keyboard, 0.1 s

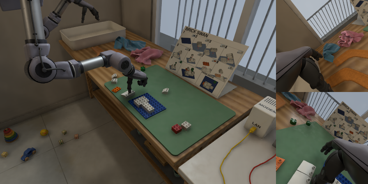R -13 576 817, 0 100 0, 74 0 67, 80, tips 15 -1 124, 25 94 125, 5 95 125, -11 40 66, -27 38 60. L -347 369 1369, 0 100 0, -82 0 -58, 96, tips 15 12 123, 26 -105 124, 5 -106 125, -16 -106 122, -40 -102 103. Base. Camera 631, -1 60 80, 100 1 0

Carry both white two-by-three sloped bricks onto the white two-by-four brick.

R> a11 s3 x1
